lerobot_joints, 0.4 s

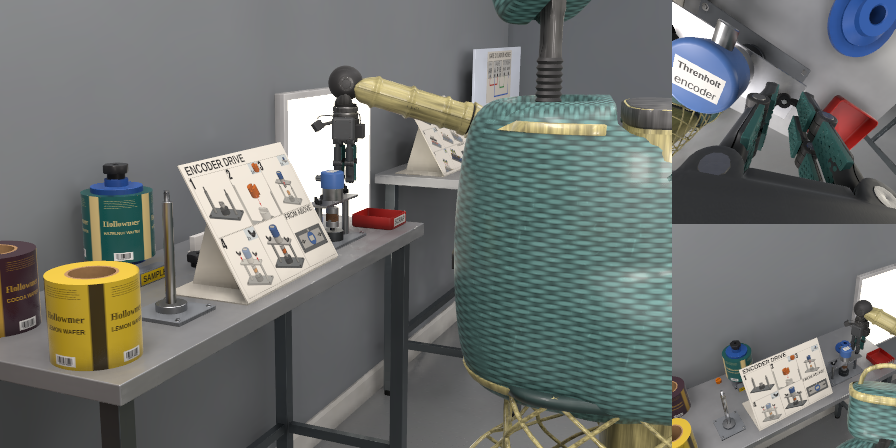R joints 148 89 49 105 95 106 13, 561 -649 163, 0 1 -100, 6 -100 -1, 24. Torso joints 571. Camera 16 1579 519, 24 -95 -21, -97 -25 0
{"j1.pos": 147.9, "j2.pos": 89.3, "j3.pos": 49.5, "j4.pos": 104.8, "j5.pos": 95.4, "j6.pos": 106.2, "j7.pos": 12.8, "grip.pos": 21, "t1.pos": 571.1}

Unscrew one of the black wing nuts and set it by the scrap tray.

{"j1.pos": 148.1, "j2.pos": 89.4, "j3.pos": 49.2, "j4.pos": 105.0, "j5.pos": 95.2, "j6.pos": 106.0, "j7.pos": 57.0, "grip.pos": 21, "t1.pos": 571.1}
